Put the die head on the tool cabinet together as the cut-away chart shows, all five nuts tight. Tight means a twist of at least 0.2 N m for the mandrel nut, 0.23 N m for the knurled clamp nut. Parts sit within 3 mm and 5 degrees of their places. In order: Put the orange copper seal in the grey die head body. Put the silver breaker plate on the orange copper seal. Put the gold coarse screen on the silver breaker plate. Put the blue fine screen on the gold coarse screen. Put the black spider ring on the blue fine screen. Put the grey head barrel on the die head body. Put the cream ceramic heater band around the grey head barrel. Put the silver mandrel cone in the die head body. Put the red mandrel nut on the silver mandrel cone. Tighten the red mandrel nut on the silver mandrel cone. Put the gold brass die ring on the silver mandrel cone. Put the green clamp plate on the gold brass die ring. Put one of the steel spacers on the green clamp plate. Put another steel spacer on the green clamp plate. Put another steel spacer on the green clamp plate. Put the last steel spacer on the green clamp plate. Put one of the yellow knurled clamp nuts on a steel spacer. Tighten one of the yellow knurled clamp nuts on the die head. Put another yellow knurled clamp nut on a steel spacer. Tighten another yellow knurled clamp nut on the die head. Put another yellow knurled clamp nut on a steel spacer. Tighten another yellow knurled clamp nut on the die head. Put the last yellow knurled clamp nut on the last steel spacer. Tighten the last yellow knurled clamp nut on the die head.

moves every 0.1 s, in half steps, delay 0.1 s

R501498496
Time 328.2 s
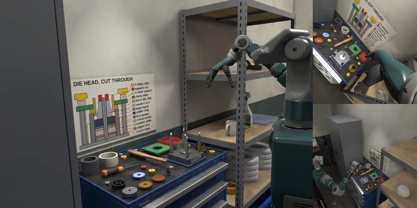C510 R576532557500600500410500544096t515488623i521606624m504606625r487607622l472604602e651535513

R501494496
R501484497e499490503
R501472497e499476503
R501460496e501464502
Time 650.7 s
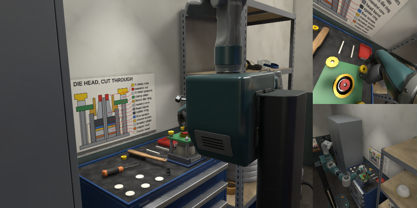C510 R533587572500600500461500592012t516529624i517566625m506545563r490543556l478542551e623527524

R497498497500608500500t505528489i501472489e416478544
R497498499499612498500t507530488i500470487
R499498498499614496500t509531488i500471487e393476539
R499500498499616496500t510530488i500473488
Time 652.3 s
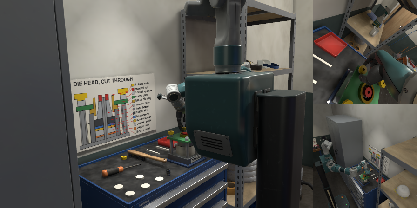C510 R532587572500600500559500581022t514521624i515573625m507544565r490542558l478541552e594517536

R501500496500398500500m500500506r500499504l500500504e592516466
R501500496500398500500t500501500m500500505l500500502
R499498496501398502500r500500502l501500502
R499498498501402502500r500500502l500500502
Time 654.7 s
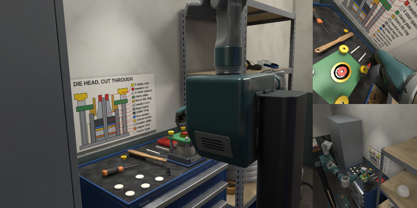C510 R532587572500600500414500551010t514529624i515565624m507543566r490540559l479540553e625527522

hold
hold
Ri507466484m500501499r499501499l500501499
hold
hold
Rm500501499r500501499
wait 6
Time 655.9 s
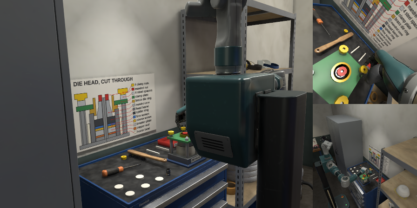C510 R532587572500600500414500551011t514529624i515565624m507545563r490542556l478542551e625527522

hold
hold
hold
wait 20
Rt507538482r500501499
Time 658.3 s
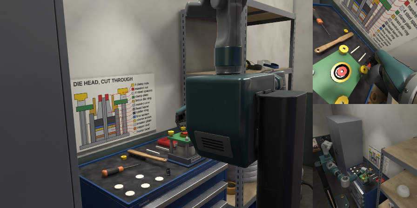C510 R532587572500600500414500551011t514529624i515565624m507545563r490542556l478542551e625527522

R499498498500510500500
R501498496500538500500
R501498496500564500500
R499496496500574500500
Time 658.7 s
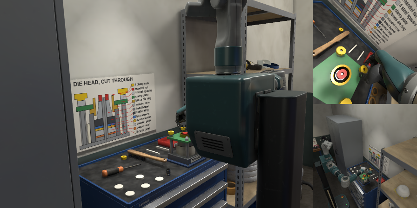C510 R532587572500600499428500570011t516529624i515566624m507545563r490543556l478542551e625527523

R499496496502568499500
R499498496502562499500
R499498498500560500500e467482521
R499498498500560500500
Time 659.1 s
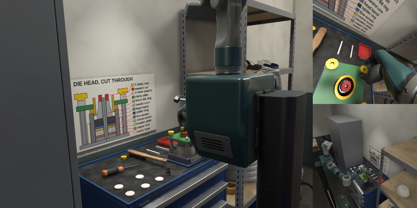C510 R532587572500600500468500595011t516529624i515566624m507545562r490543556l478542551e620525526

R499498496500560500500
R499498496500558500500
R499498498500558500500
R499496498499552498500
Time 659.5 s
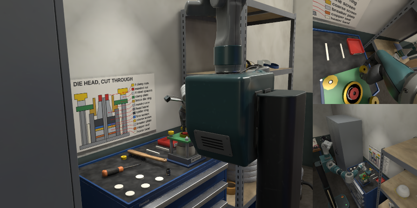C510 R532587572499600500509500600011t514529624i515565624m507545562r490543556l478542551e611522531

R501496497499532498500
hold
hold
R501498497500526500500e477490508
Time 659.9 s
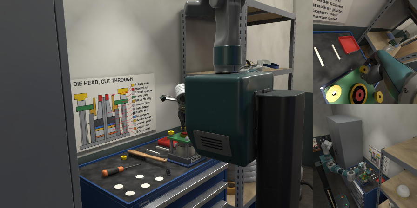C510 R532587572500600500523500597011t512529624i515565624m507545562r490543556l478542551e607521533

R501498497500550500500
R499496498500562500500
R501496497499560498500
R503496497499538498500
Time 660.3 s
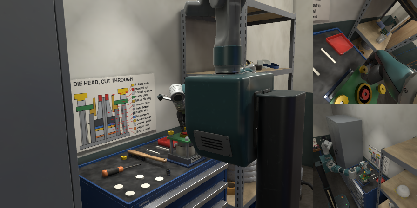C510 R532587572500600500558500581010t509530623i516565624m507545562r490543556l478542551e597520536

Rt514538482
hold
R502496495500502500500
Rt516538482i506468485
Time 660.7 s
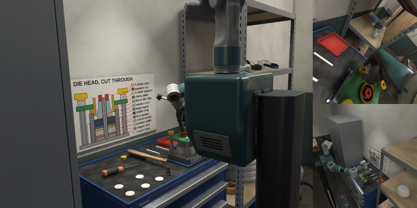C510 R532587572500600500563500578010t509529623i516564624m507545562r490543556l478542551e596520536

hold
R501498496500502500500
R501498497500514500500
R501498497500528500500e474492505
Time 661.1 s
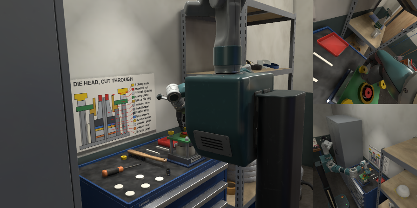C510 R532587572500600500564500577011t510529623i516565624m507545562r490543556l478542551e595520536

R501498497500534500500
R501498497500532500500t516538481
R501498496500522500500
hold
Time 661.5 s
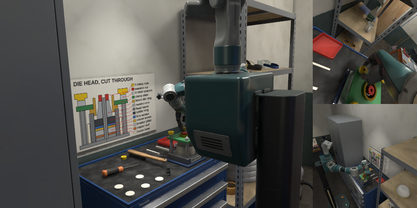C510 R532587572500600500579500562010t510529623i516565624m507545562r490543556l478542551e591519537

hold
R501496496500514500500
R501496497500528500500t518538481
R501498497500536500500
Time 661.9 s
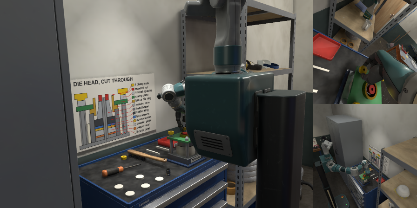C510 R532587572500600500583500556011t510529623i516565624m507545562r490543556l478542551e589519537

R501498496500534500500
R501496496500522500500
R499496496500510500500
Rt520539480
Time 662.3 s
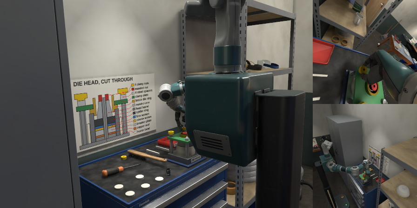C510 R532587572500600500592500540011t510529623i516565624m507545562r490543556l478542551e586520538

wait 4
R499496496500504500500
hold
hold
R499496496500504500500t512521493i502483494
R499496496500506500500t499500500i500499500
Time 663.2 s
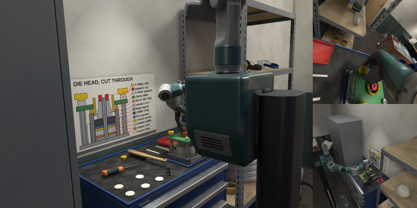C510 R532587572500600500592500540011t510529623i516565625m507545562r490543556l478542551e585520538

R499496496500508500500t500499500i500501500
R501492496t501498500i500501500
R501472496t502498500i500501500
R496448495500498500500t501498500i500501500
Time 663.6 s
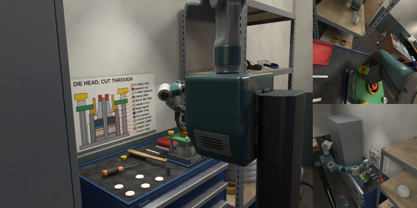C510 R532586572500600500593500537014t509527624i516568625m507545562r490543556l478542551e584520538

R475440494500478500500t502492500i499506500m500499504r500500503l500500502e497474497
R449454493500454500500t503495500i499505500m500499506r500499504l500499503e484472497
R423490492500430500500t503495501i499505500m500500506r500498507l501498506e477486500
R405526490500416500500t503498501i500501500m499500506e469502503
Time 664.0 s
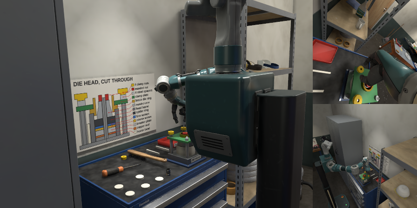C510 R527576572500600500586500551022t512521624i515573625m507544566r490542558l478541553e583515538

R400544488500412500500m499500505r500500503l500500503e467508503
R399548486503410501500m500499504r500500502l500500502
R399548486501408502500m500500502r500500502l500500502
R399550486501408502500
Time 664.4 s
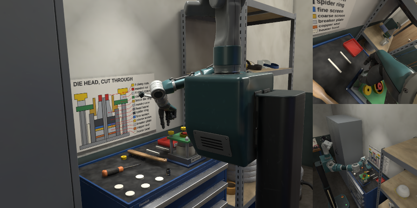C510 R503585570500600500532500595025t515519625i515574625m506543573r490541564l478540558e575517538

R400550488501410502500m500500501r500500502e471520502
R400552488501410502500i500501500r500499501e473522501
R398548488501410502500e470524500
R400544490501410502500t501499500l500499500e461528499
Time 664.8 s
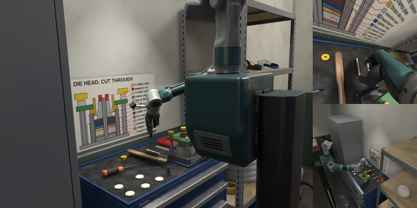C510 R485594568501600500476501597025t515519625i515574625m506543574r490541566l478540559e570520539

R407540489501414504500e454528498
R413540489499420503500e449526493
R424536490499430503500
R431532491501438504500
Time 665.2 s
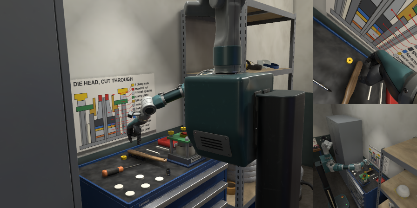C510 R465603567502600499424502565026t515518625i515575625m506543574r490540566l478539559e560525538

R442532492501446504500
R462534495501464502500
R481536494499482503500
R493526494
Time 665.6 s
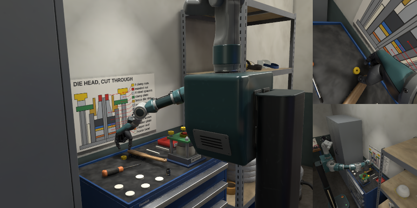C510 R453610566501600500405501532026t515518625i515575625m506543574r490540566l478539559e550534535

R498512494
hold
hold
hold
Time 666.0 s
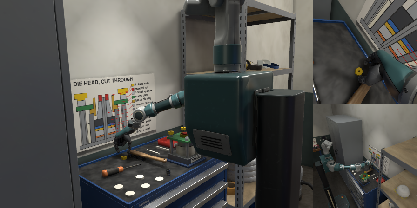C510 R452614565500600500405500530026t515518625i515575625m506543574r490540566l478539559e549537535

hold
hold
R502500495
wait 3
R502512495e493504498
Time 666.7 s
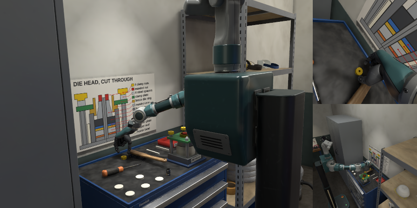C510 R452614565500600500405500530026t515518625i515575625m506543574r490540566l478539559e549537535

R504526492
R502530493
R500526494t500504500i500498500
R500516494t500509500i500492500
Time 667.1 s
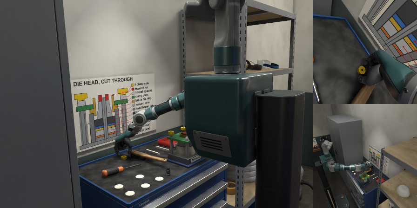C510 R452620565500600499405500530025t515519625i515575625m506543574r490540566l478539559e548540534

R501508496t500513500i500489500
Ri500489500
Rt500505499i500496499
Rt501512496i502489496m500500497r500501498l501501498
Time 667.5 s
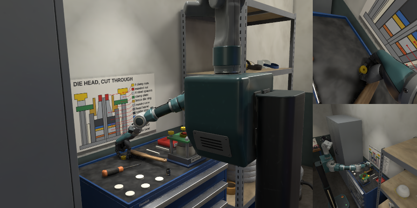C510 R452621565500600499405500530013t515527625i515567626m506543574r490540566l478539559e548541534

Rt502519493i503482493r500500497
R501494496t502520493i503481494m500500497r500500497l501501497
R502474495t501521493i502480494m500500497r500500497
R506450493502498499500m500500497r500500497l500500498
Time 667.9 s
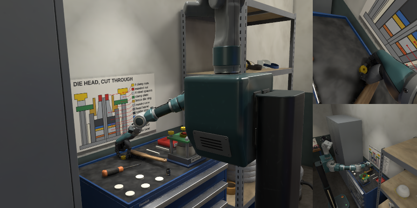C510 R452619565500600499405500530011t515529624i516566625m506544570r490540562l479540556e548539534

R519422489502490499500t502520494m500500497r500500497l500500498
R537408480500482500500m500500497r500500497l500500498e556454518
R568414471500470500500e586462520
R594432461500458500500m500500497r500501497l500501498e604476517
